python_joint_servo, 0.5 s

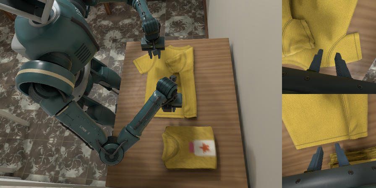R joints 44 33 -50 103 55 -106 -38, 442 -170 81, 0 0 -100, 100 -1 0, 31. L joints 50 37 -66 118 61 -102 -20, 366 125 82, 0 0 -100, -100 1 0, 31. Torso joints 404. Base. Camera 476 -500 921, -18 43 -89, 98 8 -16
right.servo_j([0.772, 0.580, -0.870, 1.798, 0.958, -1.855, -0.671])
right.gripper.move(0.031)
left.servo_j([0.866, 0.640, -1.146, 2.056, 1.059, -1.777, -0.344])
left.gripper.move(0.031)
torso.move(0.404)
base.move(0.000, 0.000, 0.000)

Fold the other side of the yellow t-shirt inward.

right.servo_j([0.769, 0.664, -0.951, 1.928, 1.008, -1.811, -0.564])
right.gripper.move(0.034)
left.servo_j([0.820, 0.693, -1.154, 2.171, 1.042, -1.780, -0.285])
left.gripper.move(0.034)
torso.move(0.405)
